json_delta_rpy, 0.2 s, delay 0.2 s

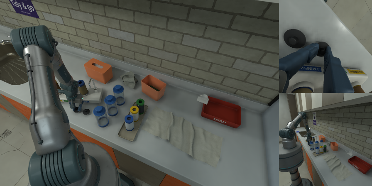R 320 430 29, -9 17 -98, -49 85 19, 20. Base. Camera 49 -263 901, 56 33 -76, 53 -85 1

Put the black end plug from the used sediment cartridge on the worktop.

{"arm": {"position": {"x": -0.9, "y": 1.0, "z": 2.6}, "rotation": {"roll": -0.1, "pitch": 0.1, "yaw": 0.0}, "grip": 0.31}}
